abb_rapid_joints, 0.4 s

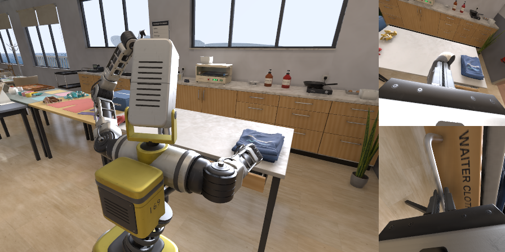R joints 81 7 -133 84 -164 61 37, 561 -48 720, 82 0 -57, 57 0 82, 12. L joints 130 48 -59 93 -104 104 39, 438 269 1381, 88 0 -47, 0 -100 0, 2. Torso joints 349. Base. Camera -377 -366 1448, 81 45 -37, 49 -87 1
T_ROB_R: MoveAbsJ [81.4,7.3,-133.5,83.6,-163.9,61.2,37.1], vmax, fine, tool0;
T_ROB_R: g_MoveTo 11.8;
T_ROB_L: MoveAbsJ [130.1,48.1,-59.3,93.5,-104.2,104.4,39.5], vmax, fine, tool0;
T_ROB_L: g_MoveTo 2.3;
Set_torso [348.9];
Set_base [0.0,0.0,0.0];

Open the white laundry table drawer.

T_ROB_R: MoveAbsJ [83.7,5.8,-138.3,93.6,-164.1,68.9,44.5], vmax, fine, tool0;
T_ROB_R: g_MoveTo 8.6;
T_ROB_L: MoveAbsJ [130.0,48.3,-59.3,94.0,-104.2,104.4,39.8], vmax, fine, tool0;
T_ROB_L: g_MoveTo 0.7;
Set_torso [350.7];
